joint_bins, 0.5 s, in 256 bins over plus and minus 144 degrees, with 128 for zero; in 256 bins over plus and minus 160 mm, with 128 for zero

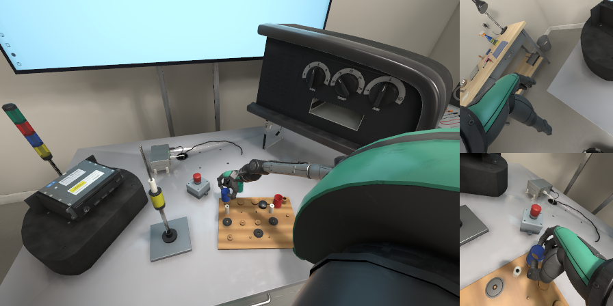R joints 28 57 -53 62 104 -24 -16, 494 -419 833, 2 31 -95, 100 -7 0, 19, tips 17 24 106, 17 71 107, 6 45 65, -10 41 58, -22 41 53. L joints 6 14 -5 119 -9 -96 39, 449 280 1018, -1 0 -100, -82 -57 1, 96, tips 15 12 123, 21 -106 124, 4 -106 125, -13 -107 122, -28 -104 102. Torso joints 414. Base. Head -42 38. Camera 68 -58 1486, 58 -53 -62, -67 -74 0

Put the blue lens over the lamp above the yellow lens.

135 140 124 153 98 123 171 9 128 128 128 128 128 128 128 128 128 128 128 128 128 128 128 128 128 128 128 128 128 128 255 128 128 128 128 128 128 128 128 128 128 128 128 128 128 128 128 128 128 128 128 128
